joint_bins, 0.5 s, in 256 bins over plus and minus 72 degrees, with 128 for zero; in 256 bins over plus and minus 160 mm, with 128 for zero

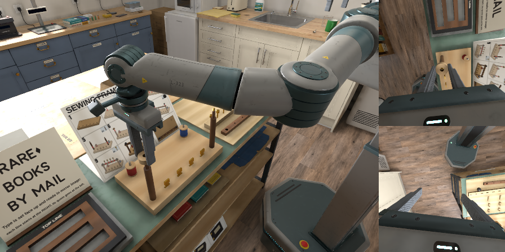R joints 111 56 -78 124 -63 107 -107, 437 -278 430, 0 0 -100, 0 100 0, 128. L joints 97 111 -90 71 86 -95 -113, 185 891 231, 0 -1 -100, 95 30 0, 38. Torso joints 823. Base. Camera -259 1015 679, 67 -41 -62, -53 -85 -2

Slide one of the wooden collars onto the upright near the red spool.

128 128 128 128 128 128 128 255 128 128 127 128 128 129 128 57 128 128 128 128
